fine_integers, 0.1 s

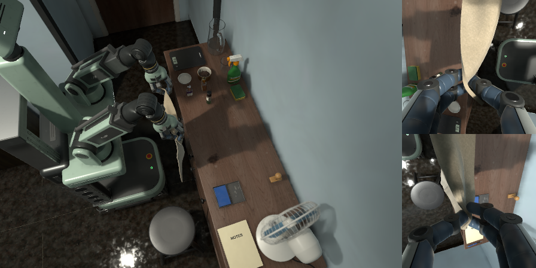R 427 -305 1189, 31 -11 -94, 95 2 31, 0, tips 0 -8 143, 12 4 145, -12 4 146. L 427 -75 1188, 21 -13 -97, -98 -2 -21, 0, tips 0 6 146, 12 -5 147, -12 -5 147. Camera 397 -777 2134, 12 43 -89, 96 -27 0
42654,-30517,118891,19961,20040,2064,0,0,-820,14296,1152,432,14541,-1151,384,14646,42687,-7460,118805,-21665,21642,-3767,0,0,632,14555,1151,-489,14687,-1152,-549,14660

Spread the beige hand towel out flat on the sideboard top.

42652,-30519,118905,19979,20026,2066,0,0,2477,11910,1152,-2280,12832,-1151,-2622,12649,42688,-7455,118815,-21662,21644,-3763,0,0,-3220,11549,1152,2689,12643,-1151,2556,12649
